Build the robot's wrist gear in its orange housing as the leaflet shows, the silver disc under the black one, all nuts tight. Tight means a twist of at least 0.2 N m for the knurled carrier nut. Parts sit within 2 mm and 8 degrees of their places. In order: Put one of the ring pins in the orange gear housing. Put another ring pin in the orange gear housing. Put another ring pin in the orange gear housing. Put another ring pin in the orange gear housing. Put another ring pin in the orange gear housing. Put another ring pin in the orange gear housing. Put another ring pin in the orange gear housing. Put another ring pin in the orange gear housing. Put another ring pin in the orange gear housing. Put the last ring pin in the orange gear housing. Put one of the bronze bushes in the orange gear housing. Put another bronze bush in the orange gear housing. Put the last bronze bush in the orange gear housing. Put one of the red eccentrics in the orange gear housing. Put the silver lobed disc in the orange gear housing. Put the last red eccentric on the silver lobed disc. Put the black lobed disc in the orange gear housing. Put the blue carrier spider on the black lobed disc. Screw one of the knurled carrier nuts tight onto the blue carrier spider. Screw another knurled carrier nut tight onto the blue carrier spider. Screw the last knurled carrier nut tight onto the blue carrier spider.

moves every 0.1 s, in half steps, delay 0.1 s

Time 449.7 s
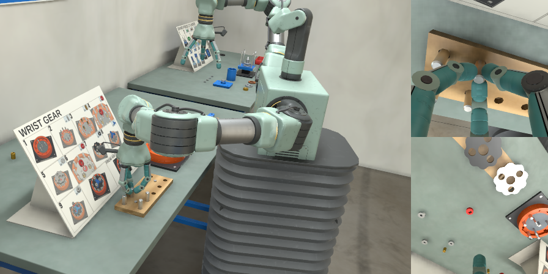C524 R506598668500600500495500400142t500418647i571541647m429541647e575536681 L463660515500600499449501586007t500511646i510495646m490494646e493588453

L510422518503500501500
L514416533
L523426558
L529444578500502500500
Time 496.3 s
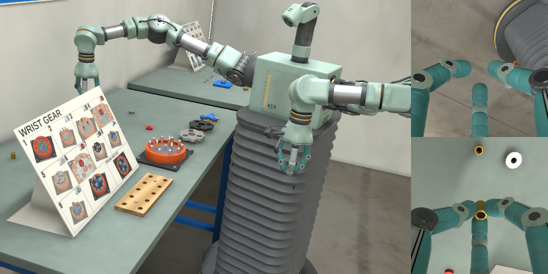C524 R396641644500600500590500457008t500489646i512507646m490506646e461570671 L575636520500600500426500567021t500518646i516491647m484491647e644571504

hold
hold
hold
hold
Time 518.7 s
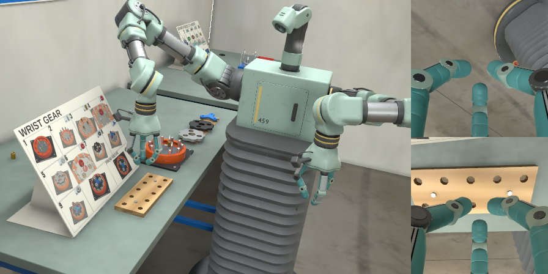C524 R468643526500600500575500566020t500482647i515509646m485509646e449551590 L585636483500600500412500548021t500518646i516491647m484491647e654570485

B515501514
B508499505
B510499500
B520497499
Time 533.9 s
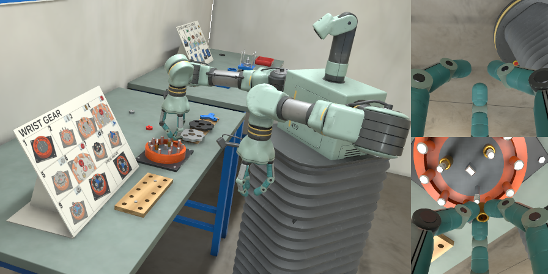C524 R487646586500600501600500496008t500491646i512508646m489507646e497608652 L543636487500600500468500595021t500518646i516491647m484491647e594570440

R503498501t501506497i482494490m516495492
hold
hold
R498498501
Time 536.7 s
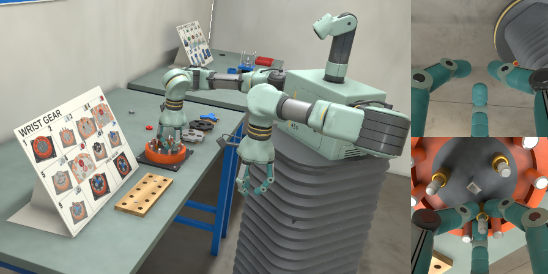C524 R485658586500600500600500496008t500491646i511507646m489507646e499613654 L543636487500600500468500595021t500518646i516491647m484491647e594571440

hold
hold
Rt501506498
Rt501505498i485495492m513496493
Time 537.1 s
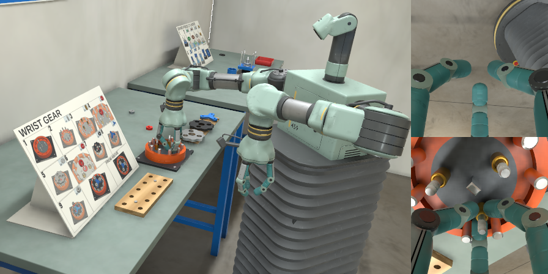C524 R485658586500600500600500496008t500491646i511507646m489507646e499613654 L543636487500600500468500595021t500518646i516491647m484491647e594571440

Rt500502499i494498497m505498498
Rt500499499i501500500m499500500
Rt500498500i502501500m499501500
Rt500497500i502502500m498502500
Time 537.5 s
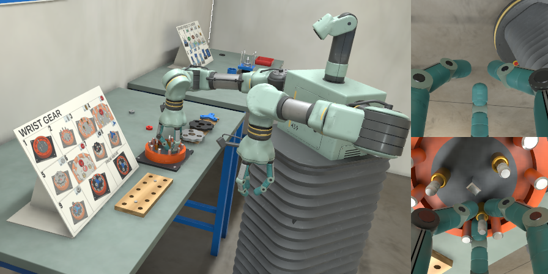C524 R485658586500600500600500496011t500489646i513507646m487507646e499613654 L543636487500600500468500595021t500518646i516491647m484491647e594571440

Rt500497500i502502500m498502500
hold
Rt500496500m499500500
R502496499
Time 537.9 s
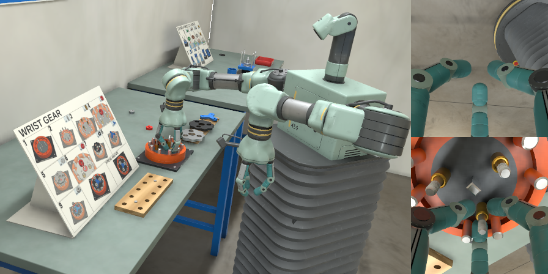C524 R485658586500600500600500496017t500486646i515509646m485509646e499613654 L543636487500600500468500595021t500518646i516491647m484491647e594571440

R502482499t500497500
R502466499
R503448501m499500500
R503440501499500498500
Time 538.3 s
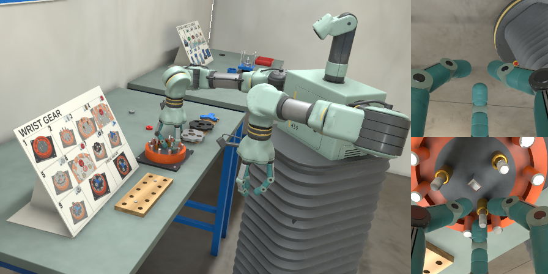C524 R485655586500600500600500496019t500483646i515509646m485509646e498611654 L543636487500600500468500595021t500518646i516491647m484491647e594571440

R503452501
hold
hold
hold
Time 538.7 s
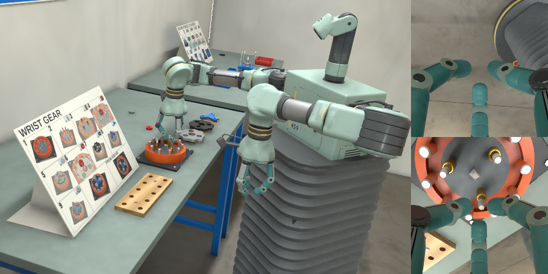C524 R485648586501600500600499496020t500483646i515509646m484509646e498607653 L543636487500600500468500595021t500518646i516491647m484491647e594571440

R492494523501490502500t500495500i504502500m497503500
R481490549501478502500t500489500i509505500m491505500
R469488584500462500500t500490501
R461492604498452501500
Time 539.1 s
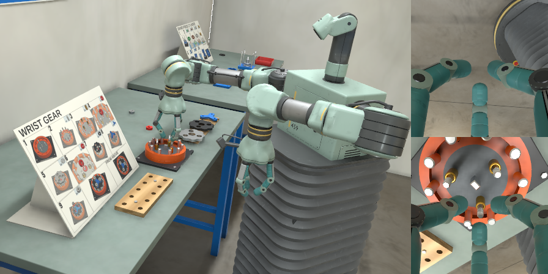C524 R483648591500600500600500504032t500475646i520512646m479512646e499606656 L543636487500600500468500595021t500518646i516491647m484491647e594571440

R456498615498446501500
R456502618500442500500
R456502618500442500500
R455500616501440502500
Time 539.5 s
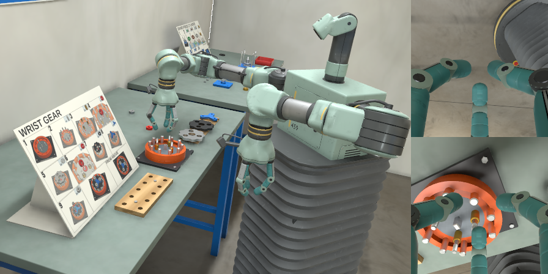C524 R475648611500600499594500535040t500472647i524514646m475514646e508602670 L543636487500600500468500595021t500518646i516491647m484491647e594571440

R456500618501442502500
R456500618501442502500
R456502618500442500500
R456506615500442500500
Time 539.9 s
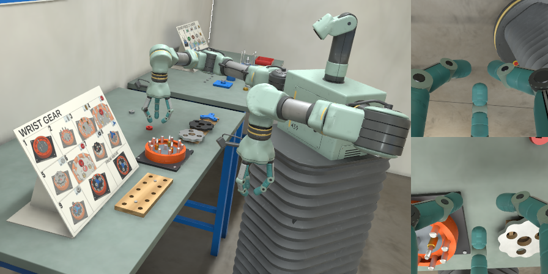C524 R467648631500600499576500565041t500472647i524514646m475514646e516600680 L543636487500600500468500595021t500518646i516491647m484491647e594571440

R459512607501444502500
R464520595501450502500
R473532572501464502500
R484540545
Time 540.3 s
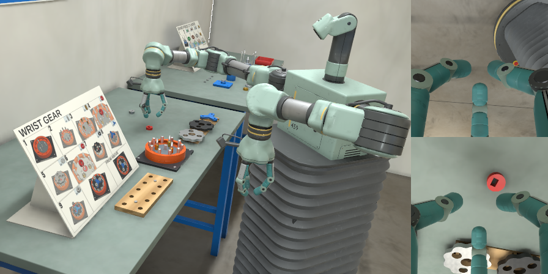C524 R460651649501600499552500586041t500472647i524514646m475514646e521599684 L543636487500600500468500595021t500518646i516491647m484491647e594571440

R494532522
hold
hold
hold
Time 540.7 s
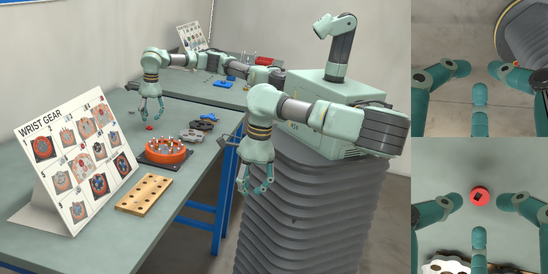C524 R458657654501600499547500588041t500472647i524514646m475514646e521600685 L543636487500600500468500595021t500518646i516491647m484491647e594571439

hold
hold
R506518499500498500500
R509538500
R509548500500496500500
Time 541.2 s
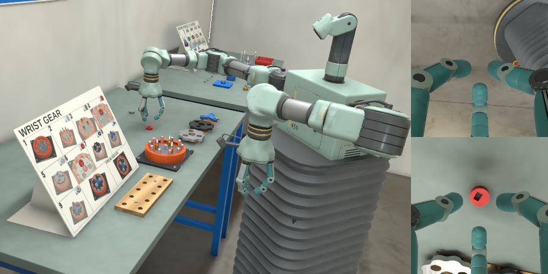C524 R458657654500600500547500588041t500472647i524514646m475514646e522600685 L543636487500600500468500595021t500518646i516491647m484491647e594571440

R507542501
R504534500501498502500
R504528500
R504518498
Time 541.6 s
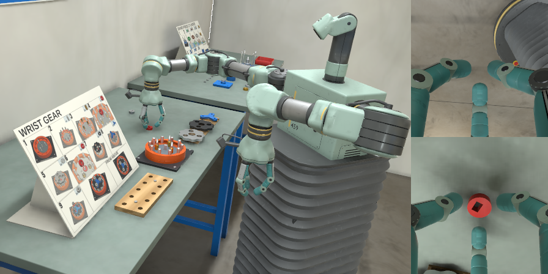C524 R459665654500600500545500589041t500472647i524514646m475514646e522602685 L543636487500600500468500595021t500518646i516491647m484491647e594571440

hold
hold
hold
Rt500504500i497498500m503499500
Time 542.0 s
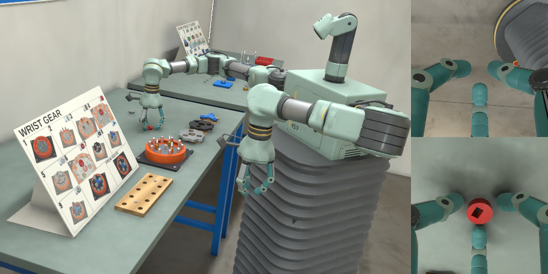C524 R459668654500600500545500589040t500472647i524514646m476514646e522602685 L543636487500600500468500595021t500518646i516491647m484491647e594571440

Rt500505500
Rt500505500i497498500m504498500
Rt500505500i497498500m503498500
Rt500505500i497498500m503498500
Rt500505500i497498500m503498500
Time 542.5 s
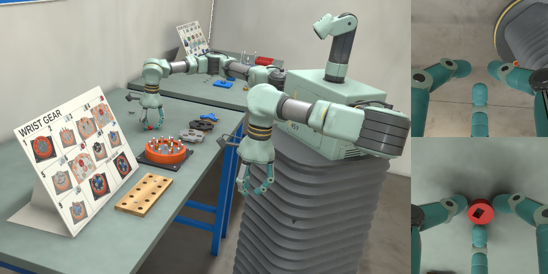C524 R459668654500600500545501589032t500477647i521512646m479512646e522603685 L543636487500600500468500595021t500518646i516491647m484491647e594571440

Rt500505500i497498500m503498500
Rt500505500i497498500m503498500
Rt500502499i498498499m502499499
Rt500507497i492495496m508495496
Rt500511494i486491492m514492492
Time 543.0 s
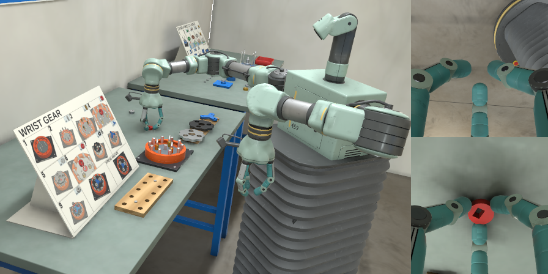C524 R459668654500600500545501589025t500481647i518511646m482511646e522602685 L543636487500600500468500595021t500518646i516491647m484491647e594571440

Rt500513494i484491492m515491492
Rt500512494
hold
hold
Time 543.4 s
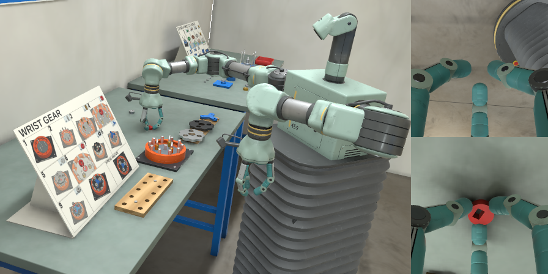C524 R459668654500600500545500589022t500483646i517510646m483510645e522603685 L543636487500600500468500595021t500518646i516491647m484491647e594571440

R503476501
R504450498
R505422488
R512412475
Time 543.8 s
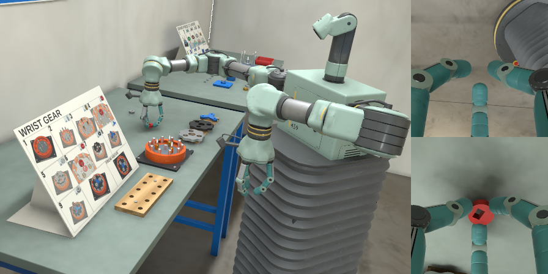C524 R459663654500600500545500589022t500483646i517510646m483510645e522602685 L543636487500600500468500595021t500518646i516491647m484491647e594571440

R519422455500496500500
R525440438500494500500
R530466415500492500500
R537484397502492499500
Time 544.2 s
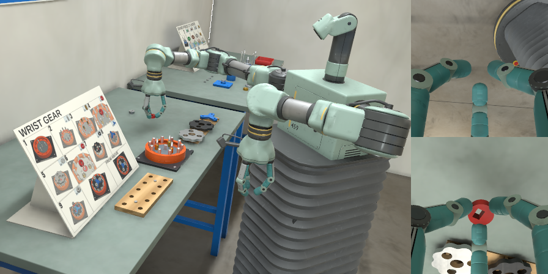C524 R462651646500600500543500590022t500483646i517510646m483510645e521600685 L543636487500600500468500595021t500518646i516491647m484491647e594571439

R544494385502492499500
R548494380499490498500
R550488379499490498500
R548480380499490498500
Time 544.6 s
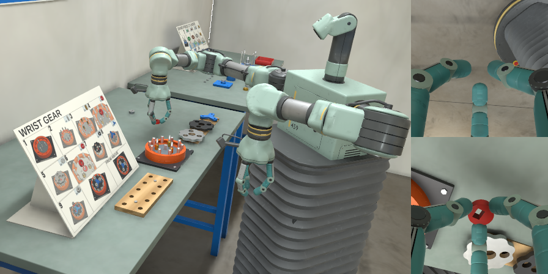C524 R469650627500600500538500592022t500483646i517510646m482510645e516600680 L543636487500600500468500595021t500518646i516491647m484491647e594571440

R546474381500490500500e445492437
R543470383498490501500
R540474391500492500500t500511495m515493493
R535484405500492500500
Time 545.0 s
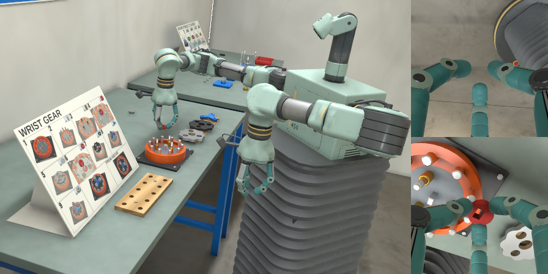C524 R476646606500600500533500594022t500483646i517510646m483510645e507599670 L543636487500600500468500595021t500518646i516491647m484491647e594570440

R527508425
R519530448
R513546470
R508546486
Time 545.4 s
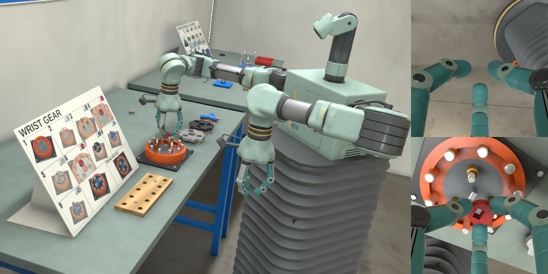C524 R480649593500600501530499595022t500483646i517510646m483510645e501600660 L543636487500600500468500595021t500518646i516491647m484491647e594570440

R504532495
hold
R502502499
hold
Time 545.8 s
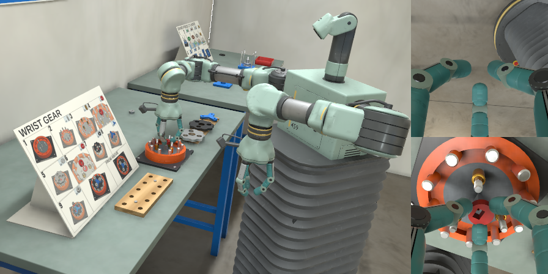C524 R481654592500600501530499595022t500483646i517510646m483510645e501604659 L543636487500600500468500595021t500518646i516491647m484491647e594570440

hold
R502500499
R502504499
R502508499
R503508501
R503510501
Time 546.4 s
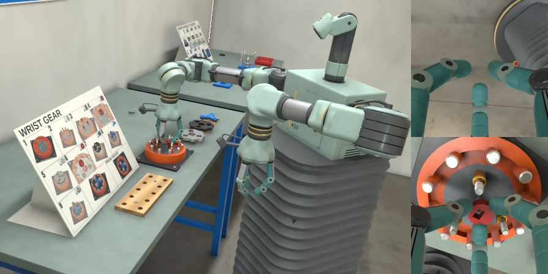C524 R481655592500600501530500595022t500483646i517510646m483510645e501604659 L543636487500600500468500595021t500518646i516491647m484491647e594570440

R503510501
R503512501
R502510499
R502508499498500501500i484492491
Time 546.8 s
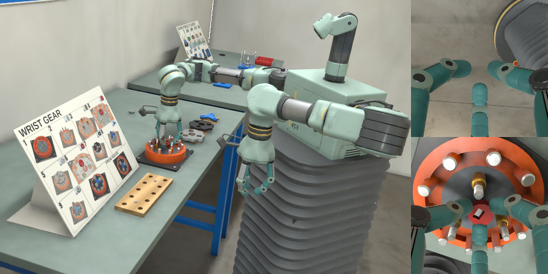C524 R481657592500600501530499595022t500483646i517510646m483510645e501605659 L543636487500600500468500595021t500518646i516491647m484491647e594570440

R502508499
R503510501
R503510501
R503508501
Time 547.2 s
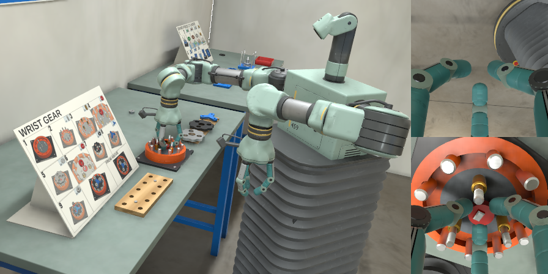C524 R481659592500600500530500595022t500483646i517511646m482510646e501607660 L543636487500600500468500595021t500518646i516491647m484491647e594570440

hold
hold
R502500499t500508497i488494495m512494495
Rt500503499i496498498m504498498
Rt500499500i501500500m499500500
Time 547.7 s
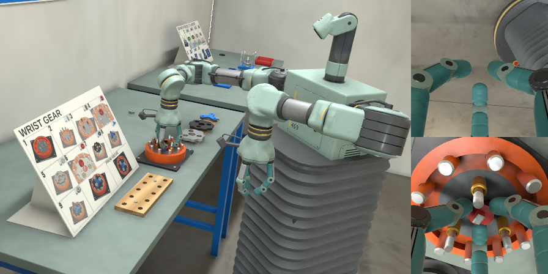C524 R481660592500600500530500595022t500483646i517511646m482510646e501607660 L543636487500600500468500595021t500518646i516491647m484491647e594570440

Rt500498500i502501500m498501500
Rt500496500i502501500m497501500
Rt500495500i503502500m496502500
Rt500492501i505502501m495503501
Rt500492501i506503501m495503501
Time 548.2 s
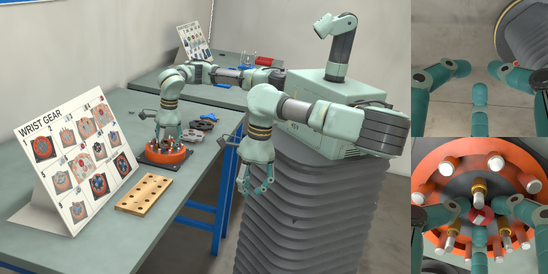C524 R481660592500600500530500595028t500480645i519512645m480512645e501607660 L543636487500600500468500595021t500518646i516491647m484491647e594570440

R504496500t500492501i507503501m495503501
R504484500t500494501m495503501
R503466501t500498501i502500501m498501501
R502448499t500505499i494496499m505497499
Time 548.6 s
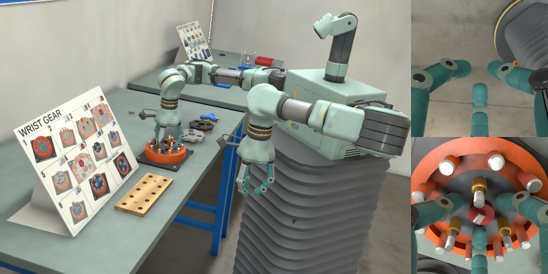C524 R481660592500600500530500595042t500471646i525515646m475515646e501607660 L543636487500600500468500595021t500518646i516491647m484491647e594570440

R503440501t500511497i487493496m513493496
R502454499t500502500i498499500m501499500
R503474501t500497501i503502501m498501501
Rm495503502
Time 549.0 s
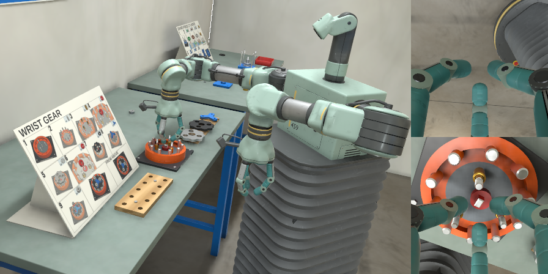C524 R481651592499600500530501595026t500478645i518510644m482511644e501603659 L543636487500600500468500595021t500518646i516491647m484491647e594570440

hold
hold
R507488508t500496500i504503500m496502500
R510478518500498500500t500487500i511507500m489507500
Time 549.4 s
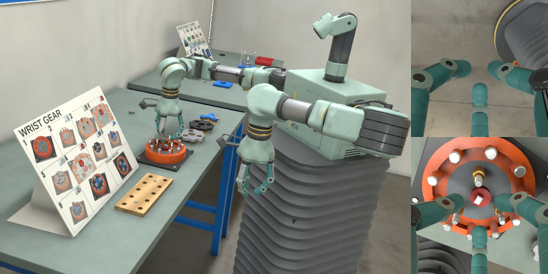C524 R481651592500600500530500595037t500473647i523513646m477513646e501602659 L543636487500600500468500595021t500518646i516491647m484491647e594570440

R515476531500496500500t500480500i518510500m482510500
R519482538500492500500t500476500i522512500m478513500
R521488541502492499500t500474500i524513500m476514500
R519492542500490500500t500474500i524514500m476514500
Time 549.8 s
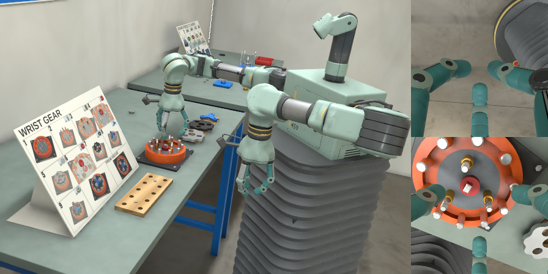C524 R483648597500600500527500596084t500449647i543525647m457525647e503600663 L543636487500600500468500595021t500518646i516491647m484491647e594570440

R519494542501490497500t500478500i521513500m479512500
R519496542499490498500
R519496542500492500500t500492499
R519496542500492500500
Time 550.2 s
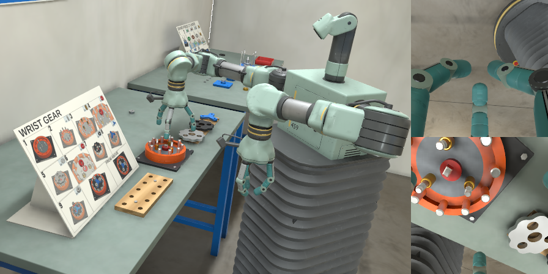C524 R486647605501600500522500598139t500423647i567539647m433539647e507600670 L543636487500600500468500595021t500518646i516491647m484491647e594570440

R521496541500492500500
R520496539500490500500t500501500
R520498539500490500500
R519498542500490500500
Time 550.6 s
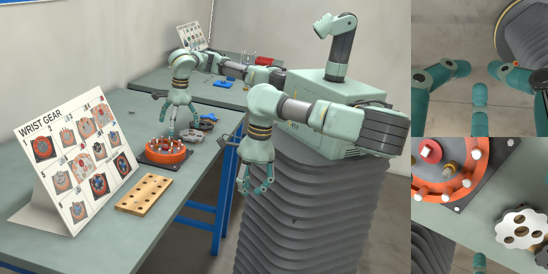C524 R489647612500600500517500599141t500421646i568540647m432539647e513599676 L543636487500600500468500595021t500518646i516491647m484491647e594570439

R519498542500492500500
R519496542500492500500
R521496541502492499500
R521496541502490499500
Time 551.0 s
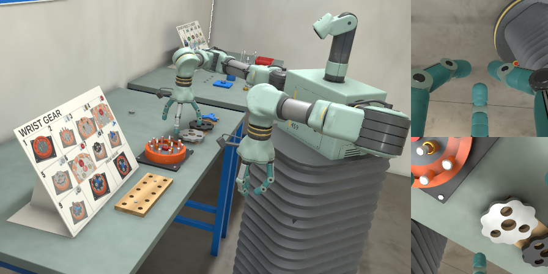C524 R491647619500600499511501599141t500422646i568540647m432539647e519599683 L543636487500600500468500595021t500518646i516491647m484491647e594570439

R521498541500490500500
R521500541500490500500
R519500542500492500500
R518502540501492502500
